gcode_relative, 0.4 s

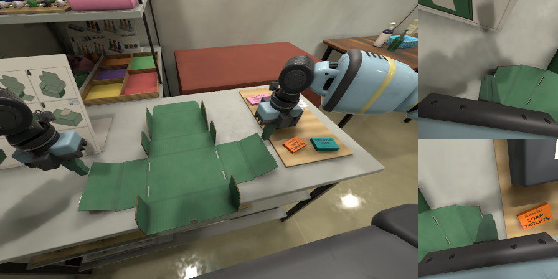R 515 -277 51, 0 8 -100, 1 -100 -8, 0. L 507 278 50, 0 -8 -100, 2 -100 8, 0. Base. Head -13 48. Camera 216 -17 423, 65 -15 -75, -22 -98 0

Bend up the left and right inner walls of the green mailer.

T1 G91 G1 X-0.2 Y-11.2 Z-31.8 A-4.0 B0.3 C0.4 S0.0
T2 G91 G1 X-0.9 Y13.0 Z-31.5 A4.0 B-0.2 C0.0 S0.5
